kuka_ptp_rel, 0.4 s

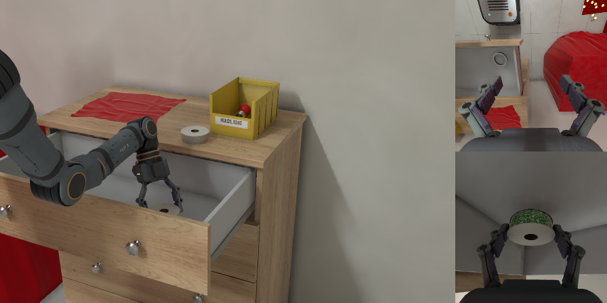R joints 26 -2 69 -25 -107 115, 505 -289 832, -22 -38 -90, 87 -49 0, 82. L joints 0 136 118 132 -70 21, 402 338 1184, 0 0 -100, 0 100 0, 106. Torso joints 770. Camera -483 -883 1512, 85 35 -40, 39 -92 2

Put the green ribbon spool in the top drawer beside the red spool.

R: PTP_REL {A1 -3.60, A2 1.08, A3 1.97, A4 3.73, A5 -2.42, A6 11.34}
R: GRIP(74.8)
L: PTP_REL {A1 -0.10, A2 0.14, A3 -0.05, A4 0.12, A5 0.09, A6 -0.08}
